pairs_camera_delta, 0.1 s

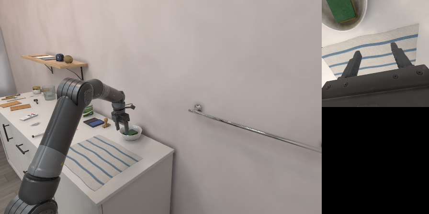R -238 144 1218, 4 90 43, 79 23 -57, 72. Camera 721, 3 -93 -36

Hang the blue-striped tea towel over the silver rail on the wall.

position x=-7 y=+18 z=-49 rotation rx=-1.5 ry=-0.5 rz=+1.1
